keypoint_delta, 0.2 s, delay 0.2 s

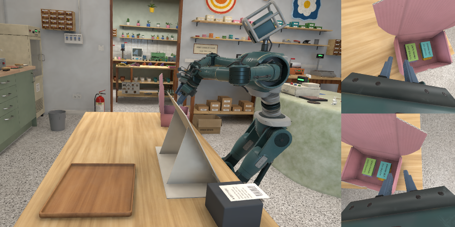R 66 280 1679, -52 84 -17, -37 -4 93, 30. L 66 287 1400, -44 86 27, 44 -5 90, 30. Base. Camera 1244, 1 24 97, 100 -5 0

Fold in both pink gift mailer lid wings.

R429445543532499480523497422 L427458451579484553523494578 B500500500
